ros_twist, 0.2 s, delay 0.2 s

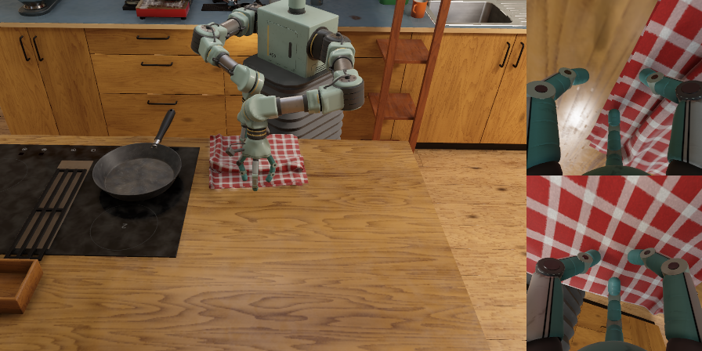R 425 175 22, 0 0 -100, 71 -71 0, 40, tips 0 -28 147, 24 14 147, -24 14 147. L 566 351 26, 16 15 -98, 24 -97 -11, 70, tips 0 43 147, 37 -22 147, -37 -21 147. Camera 1378 1223 980, -55 -57 -62, -72 69 1

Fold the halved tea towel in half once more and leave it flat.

right_twist: {linear: {x: 0.000, y: 0.000, z: 0.000}, angular: {x: 0.00, y: 0.00, z: 0.00}}
right_gripper: {position: 0.040}
right_thumb: {thumb_x: 0.000, thumb_y: 0.000, thumb_z: 0.000}
right_index: {index_x: 0.000, index_y: 0.000, index_z: 0.000}
right_middle: {middle_x: 0.000, middle_y: 0.000, middle_z: 0.000}
left_twist: {linear: {x: 0.000, y: -0.001, z: 0.000}, angular: {x: 0.00, y: 0.00, z: 0.00}}
left_gripper: {position: 0.070}
left_thumb: {thumb_x: 0.000, thumb_y: 0.000, thumb_z: 0.000}
left_index: {index_x: 0.000, index_y: 0.000, index_z: 0.000}
left_middle: {middle_x: 0.000, middle_y: 0.000, middle_z: 0.000}
